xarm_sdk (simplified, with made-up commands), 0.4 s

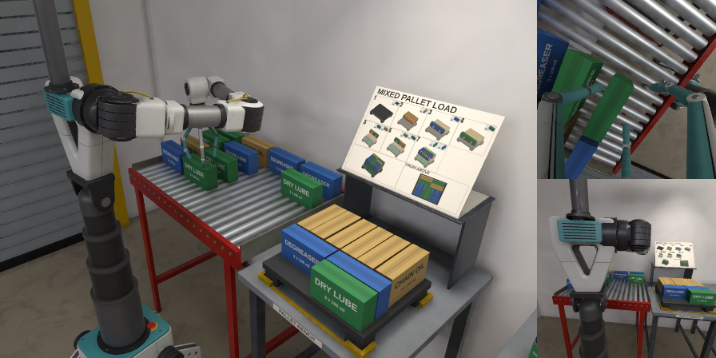R 483 37 959, 1 -1 -100, -99 13 -1, 102, tips 0 -57 199, 50 29 200, -50 28 200. Base. Camera -514 -1198 1674, 67 59 -46, 66 -75 0
arm.set_servo_cartesian([483.0, 36.9, 958.6, -179.6, -0.5, -97.7])
arm.set_gripper_position(497)
arm.move_thumb(0.0, -57.4, 199.5)
arm.move_index(50.0, 29.2, 199.6)
arm.move_middle(-49.9, 28.1, 199.7)
base.move(0.0, 0.0, 0.0)

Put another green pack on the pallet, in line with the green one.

arm.set_servo_cartesian([500.9, 97.6, 955.0, -179.0, -0.3, -97.2])
arm.set_gripper_position(495)
arm.move_thumb(0.0, -57.1, 199.3)
arm.move_index(49.7, 29.0, 199.6)
arm.move_middle(-50.2, 28.2, 199.7)
